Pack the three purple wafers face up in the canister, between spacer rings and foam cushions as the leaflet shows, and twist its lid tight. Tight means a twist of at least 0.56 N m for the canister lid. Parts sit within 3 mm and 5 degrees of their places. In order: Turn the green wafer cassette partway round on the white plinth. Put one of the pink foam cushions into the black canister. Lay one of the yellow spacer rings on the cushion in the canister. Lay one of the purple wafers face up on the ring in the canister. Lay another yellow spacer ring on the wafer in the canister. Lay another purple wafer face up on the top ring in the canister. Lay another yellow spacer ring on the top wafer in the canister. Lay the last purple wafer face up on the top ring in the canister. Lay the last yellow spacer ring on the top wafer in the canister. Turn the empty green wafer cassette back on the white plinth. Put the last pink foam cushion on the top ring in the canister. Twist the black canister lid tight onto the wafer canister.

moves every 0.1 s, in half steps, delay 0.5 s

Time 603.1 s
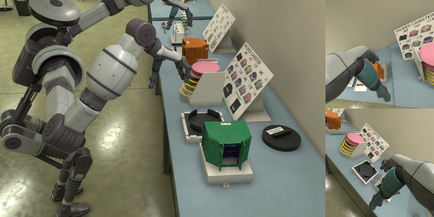C534 R506648515501600500591499541119t521486652i530630654m506630655e413671462 L526650684499600500409499458119t522514652i530370654m506370654e423637747

hold
B499499499
B498496497
B496491494
B494486490
B491482487
B489478484
B488475482
B486472480
B485469478
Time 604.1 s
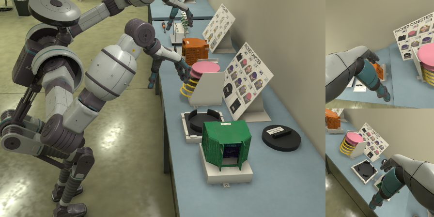C534 R505648511501600500592500540119t521486652i530630654m506630655e411671457 L526650680499600500409499459119t521514652i530370654m506370654e425637742

B483466476
B482464474
B481463473
B481462472
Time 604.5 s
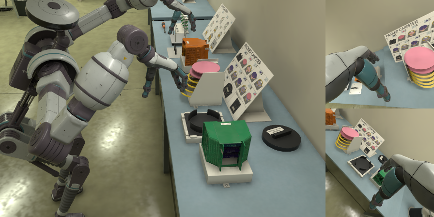C534 R499648492501600500594499535119t521486652i530630654m506630655e402671442 L529650659499600500407499464119t522514652i530370654m506370654e431637726

B481462472
B481462472
B481462472
B482463473
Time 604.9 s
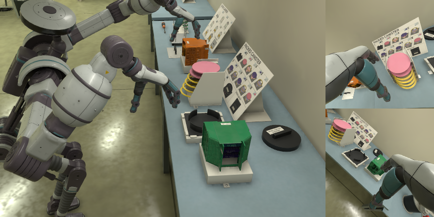C534 R489648464500600500596499528119t521486652i530630654m506630655e388671421 L531650629499600500404499471119t522514652i530370654m506370654e438637701

B483465474
B483467476
B484469478
B486472480
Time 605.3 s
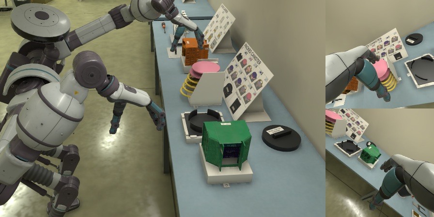C534 R475648434501600500598499520119t521486652i530630654m506630655e371671399 L530650595499600500402499479119t522514652i530370654m506370654e444637675

B489476482
B491480485
B492484488
B494488491
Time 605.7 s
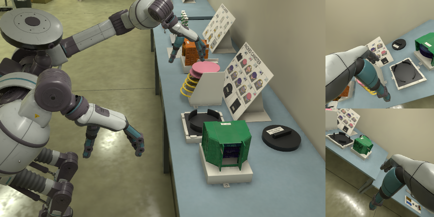C534 R460648407501600500599499513119t521486652i530630654m506630655e354671382 L527650564499600500401499486119t522514652i530370654m506370654e447637651

B496492494
hold
hold
hold
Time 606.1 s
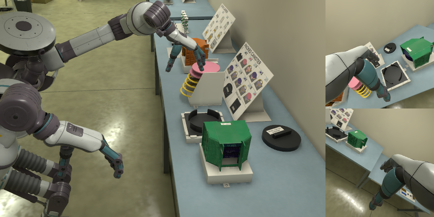C534 R449648390501600500600499508119t521486652i530630654m506630655e343671371 L524650543499600501400499491119t522514652i530370654m506370654e449637636

hold
hold
hold
Lm500501500
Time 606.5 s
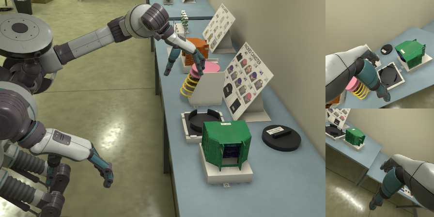C534 R446648386501600500600499507119t521486652i530630654m506630655e340671369 L523650537499600501400499492119t522514652i530370654m506370654e449637632

Li498500500m500515501
Li495500500m500552485
Li493500499m502570456
Li494500499m503554446
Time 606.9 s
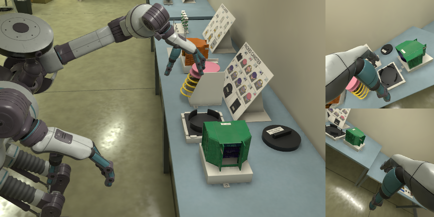C534 R446648386501600500600499507119t521486652i530630654m506630655e341671369 L523650538499600500400499492119t522514652i530370654m506370654e449637632

Lm502523460
hold
Lm500502492
Lm500500494
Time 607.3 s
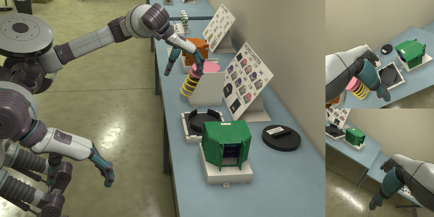C534 R446648386501600500600499507119t521486652i530630654m506630655e341671369 L523650538499600500400499492104t521514652i526371653m506408648e449637632

hold
hold
hold
Ri499500500m500497500
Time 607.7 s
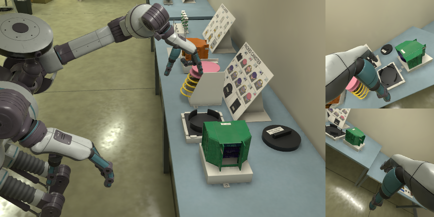C534 R446648386501600500600499507119t521486652i530630654m506630655e341671369 L523650538499600500400499492085t522514652i522371653m508446598e449637632

Ri497500500m500476497
Ri494500499m501442479
Ri493500499m502433450
Rm502454446
Rm502483462
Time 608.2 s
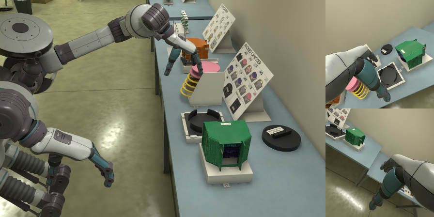C534 R446648386501600500600499507119t521486652i530630654m506630655e341671369 L523650538499600500400499492085t522514652i522371653m508446593e449637632

hold
Rm500499495
hold
hold
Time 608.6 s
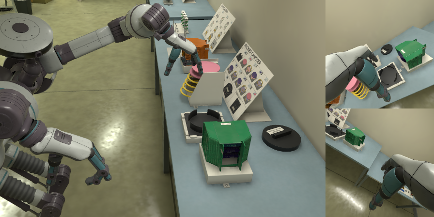C534 R446648386501600500600499507089t521486652i523629653m507562619e341671369 L523650538499600500400499492085t522514652i522371653m508446593e449637632

hold
hold
hold
hold
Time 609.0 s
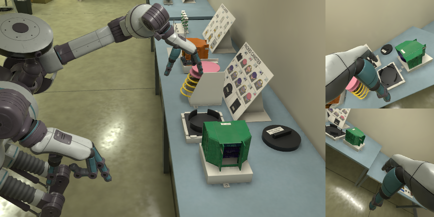C534 R446648386501600500600499507086t521486652i522629653m508554593e341671369 L523650538499600500400499492085t522514652i522371653m508446593e449637632

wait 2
R501500501500498500500
hold
R501500501
R501500501500498500500
Re507506499
R501500501500498500500
R501498504500498497500
R501500504499496499500e506506497
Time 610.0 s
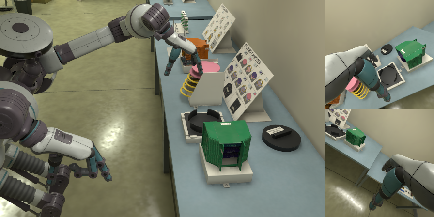C534 R446648386501600500600499508086t521486652i522629653m508554593e341671369 L523650538499600500400499492085t522514652i522371653m508446593e449637632

R501500504500496500500e510508499
R503498503500496500500e508506497
R503498503500496500500e507502499
R504498504e507502499
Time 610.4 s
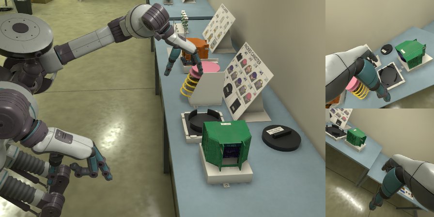C534 R447648387501600500600499509086t521486652i522629653m508554593e342672369 L523650538499600500400499492085t522514652i522371653m508446593e449637632

R503498506500496500500e508506500 Le501502499
R503498506499494499500e510506501
R504496504500494497500e510504501
R506498506499496499500e510504501
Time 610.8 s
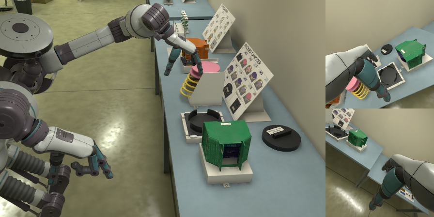C534 R447647388502600500599498512086t521486652i522629653m508554593e344673369 L523650538499600500400499492085t522514652i522371653m508446593e449637632

R504496507499494499500e511504500 Le500498500
R503496508499494499500e513504501
R504494507499494499500e508504500
R504496507499494499500e513502501
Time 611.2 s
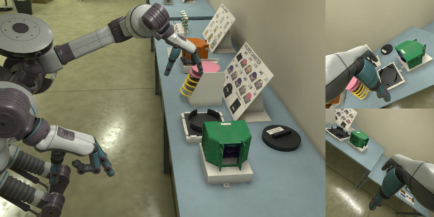C534 R448647389503600500599497516086t521486652i522629653m508554593e345674369 L523650538499600500400499492085t522514652i522371653m508446593e449637632

R504494507499494499500e513504501
R504492507499494499500e516504501
R504492507499494499500e516504501
R503492508499492499500
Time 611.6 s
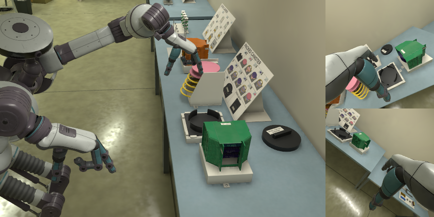C534 R449646390504600499598497520086t521486652i522629653m508554593e348675369 L523650538499600500400499492085t522514652i522371653m508446593e449637632

R504490510497492497500
R504490510497492497500e514498503
R503488508497494497500e516502501
R504488507496494499500e516498501
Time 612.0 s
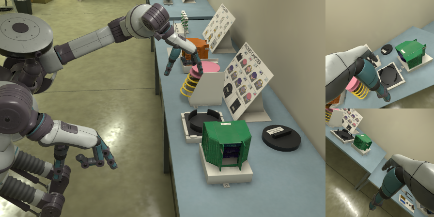C534 R450645392505600498597496524086t521486652i522629653m508554593e351676369 L523650538499600500400499492085t522514652i522371653m508446593e449637632

R503488508496492499500e516492501
R503486508496492499500e513494501
R503486508497492497500e514496503
R503486508497494497500e513494501
